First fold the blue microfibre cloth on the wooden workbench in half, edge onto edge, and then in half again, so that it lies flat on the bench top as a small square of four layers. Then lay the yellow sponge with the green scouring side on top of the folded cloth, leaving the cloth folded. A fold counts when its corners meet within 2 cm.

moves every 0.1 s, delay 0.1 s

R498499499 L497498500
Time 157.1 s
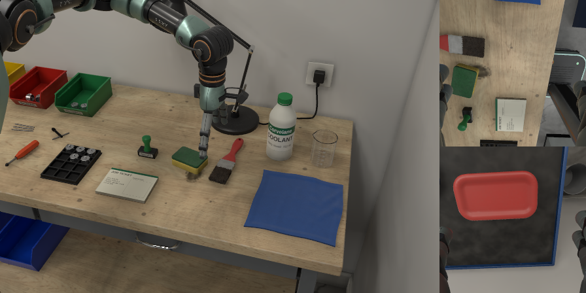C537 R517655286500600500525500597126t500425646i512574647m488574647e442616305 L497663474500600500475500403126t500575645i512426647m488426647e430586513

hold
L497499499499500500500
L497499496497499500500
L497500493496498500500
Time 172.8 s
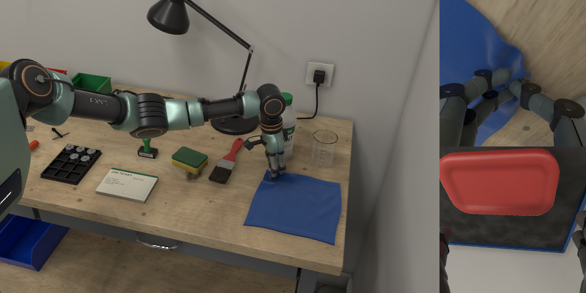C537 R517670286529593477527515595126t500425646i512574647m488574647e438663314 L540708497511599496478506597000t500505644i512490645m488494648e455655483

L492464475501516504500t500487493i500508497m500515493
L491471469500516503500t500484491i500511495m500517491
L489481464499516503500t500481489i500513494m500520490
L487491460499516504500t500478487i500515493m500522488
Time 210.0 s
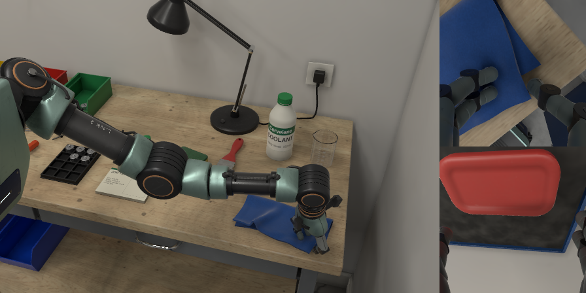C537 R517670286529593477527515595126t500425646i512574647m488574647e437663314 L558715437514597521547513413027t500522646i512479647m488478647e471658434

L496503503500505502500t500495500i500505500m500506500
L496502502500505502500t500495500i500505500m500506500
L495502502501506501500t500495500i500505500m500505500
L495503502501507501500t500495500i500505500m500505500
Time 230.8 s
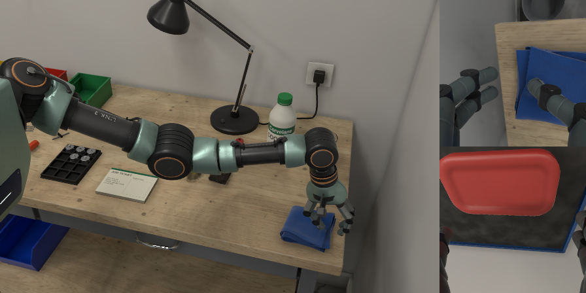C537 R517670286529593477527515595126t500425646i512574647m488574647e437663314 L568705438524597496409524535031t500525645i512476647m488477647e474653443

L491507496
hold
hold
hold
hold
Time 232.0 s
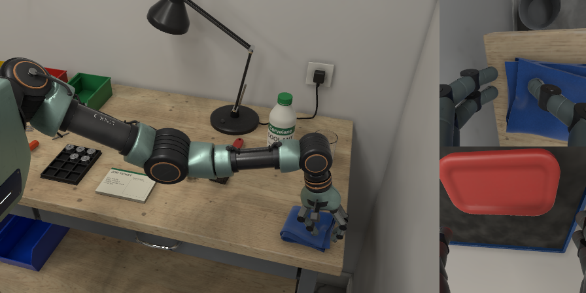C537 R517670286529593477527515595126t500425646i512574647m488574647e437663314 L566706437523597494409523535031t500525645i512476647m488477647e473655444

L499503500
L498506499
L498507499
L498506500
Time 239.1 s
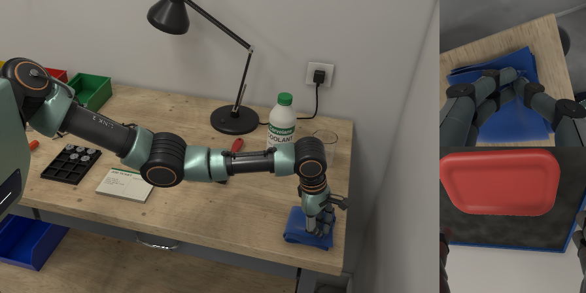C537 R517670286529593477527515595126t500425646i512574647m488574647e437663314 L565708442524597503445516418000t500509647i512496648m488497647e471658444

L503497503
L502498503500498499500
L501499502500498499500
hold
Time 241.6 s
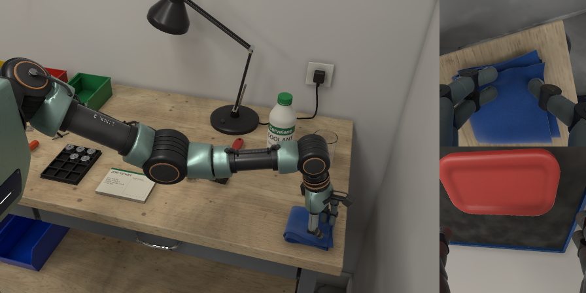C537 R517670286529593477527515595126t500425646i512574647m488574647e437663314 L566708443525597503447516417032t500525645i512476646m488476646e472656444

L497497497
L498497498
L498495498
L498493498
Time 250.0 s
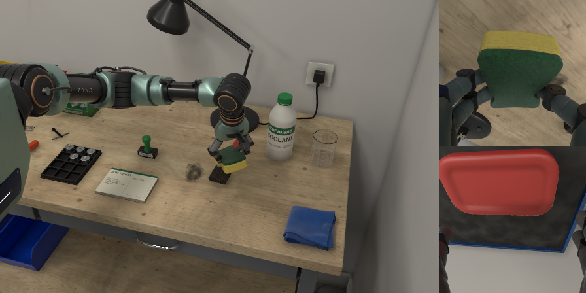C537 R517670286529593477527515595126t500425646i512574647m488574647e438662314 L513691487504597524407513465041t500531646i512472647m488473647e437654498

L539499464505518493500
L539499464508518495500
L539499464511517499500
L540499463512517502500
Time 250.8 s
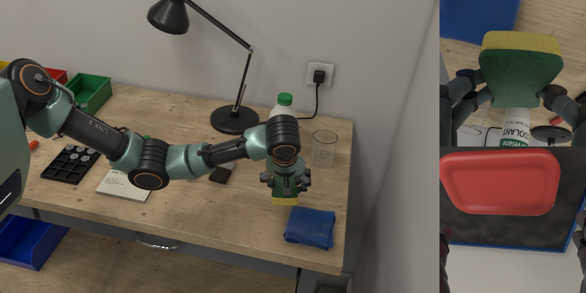C537 R517670286529593477527515595126t500425646i512574647m488574647e438663314 L548692458515591540402509516042t500532646i512472647m488473647e465665446

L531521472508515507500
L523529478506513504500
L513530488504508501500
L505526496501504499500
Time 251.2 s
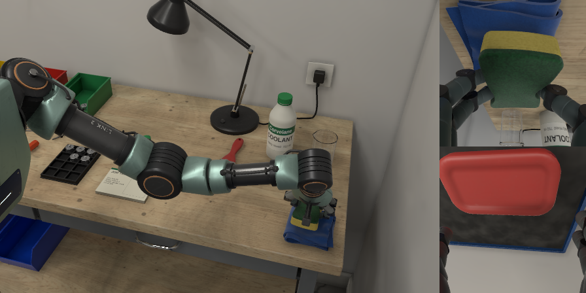C537 R517670285529593477527515595126t500425646i512574647m488574647e437663314 L559702449515588545406499534042t500532646i512472647m488473647e471657433

L500516501500501499500
hold
hold
hold
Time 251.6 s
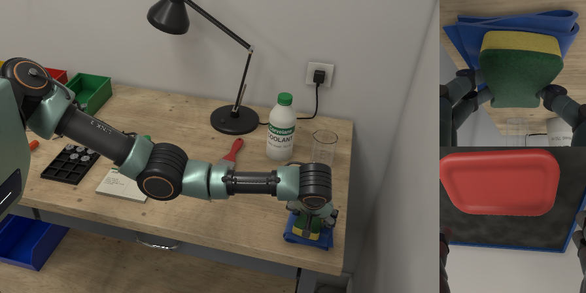C537 R517670286529593477527515595126t500425646i512574647m488574647e437663314 L560707449516588545406499535042t500532646i512472647m488473647e471658433

hold
hold
L498500501
hold
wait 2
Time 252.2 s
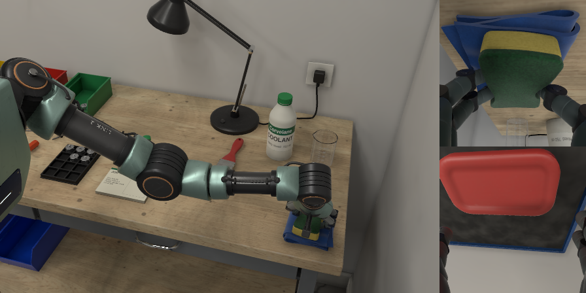C537 R517670286529593477527515595126t500425646i512574647m488574647e437663314 L560707449516588545406499535042t500532646i512472647m488473647e471658433

Lt500496500i500502500m500502500
Lt500503500i500495500m500494500
Lt500512500i500485500m500484500
Lt500515499i500483499m500482499
Lt500513499i500485499m500484499
Lt500507499i500492499m500492499
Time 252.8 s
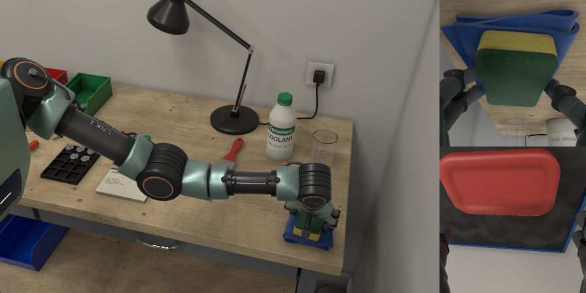C537 R517670286529593477527515595126t500425646i512574647m488574647e437663314 L560707449516588545406499535074t500546646i512455647m488456647e471658433

Lt500502500i500498500m500497500
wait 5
L498494500
L498485501
L496474501
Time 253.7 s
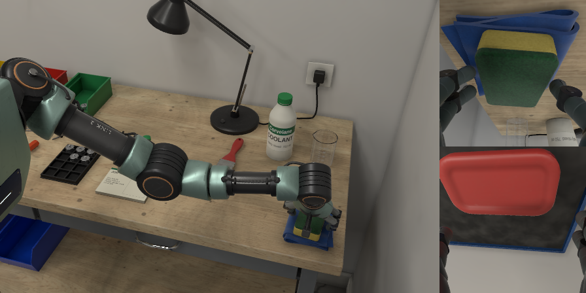C537 R517670286529593477527515595126t500425646i512574647m488574647e437663314 L560705449516588545406499535078t500548646i512453647m488452646e471658434

L493463500
L486457499501500499500
L478457498502500497500
L473461498502500497500
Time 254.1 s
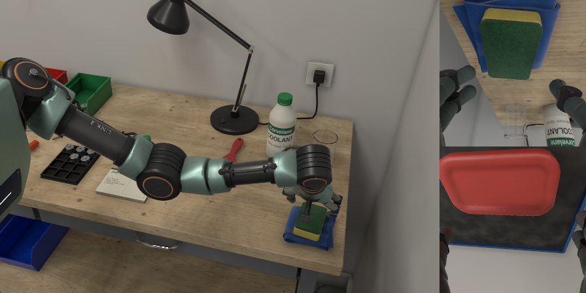C537 R517670286529593477527515595126t500425646i512574647m488574647e437663314 L555689449518587546406501535078t500548646i512453647m488452646e469661435

L474469498502500498500
L480479499501500499500
L489490499501500499500
L496496500
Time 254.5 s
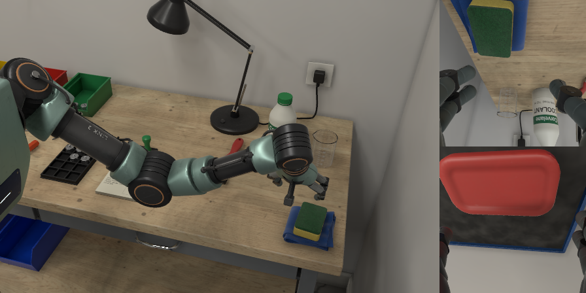C537 R517670286529593477527515595126t500425646i512574647m488574647e437663314 L547680448521586547407503536078t500548646i512453647m488452646e465665435

hold
hold
hold
hold
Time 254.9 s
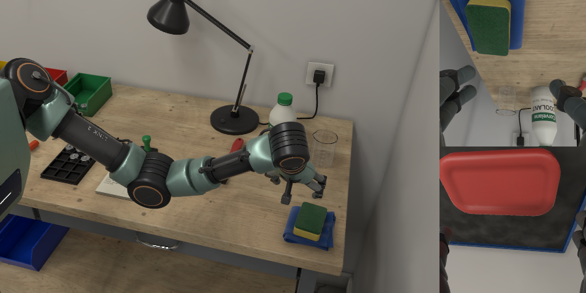C537 R517670286529593477527515595126t500425646i512574647m488574647e437663314 L547679448521585548407503535078t500548646i512453647m488452646e465665435

hold
L499499499
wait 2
L499498500
hold
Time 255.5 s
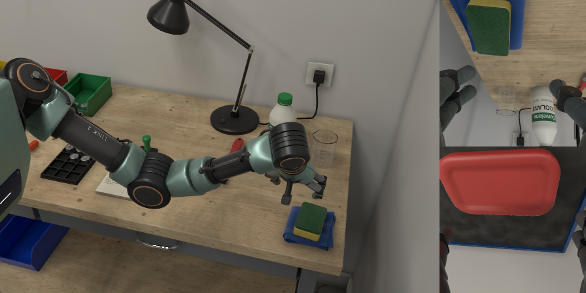C537 R517670286529593477527515595126t500425646i512574647m488574647e437663314 L547679448521585548407503535078t500548646i512453647m488452646e465665435

hold
hold
hold
hold
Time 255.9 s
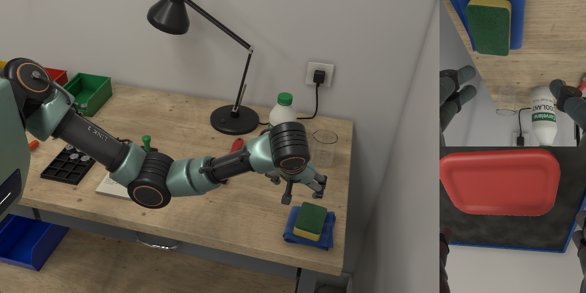C537 R517670286529593477527515595126t500425646i512574647m488574647e437663314 L547679448521585548407503535078t500548646i512453647m488452646e465665435

hold
hold
hold
hold
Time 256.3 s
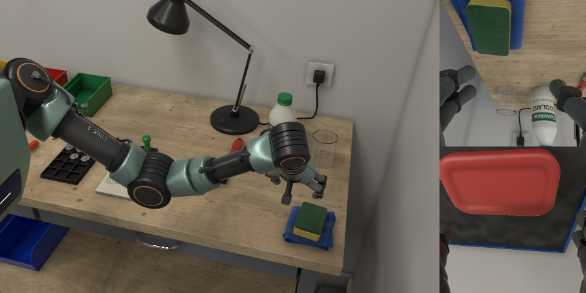C537 R517670286529593477527515595126t500425646i512574647m488574647e437663314 L547679448521585548407503535078t500548646i512453647m488452646e465665435

done
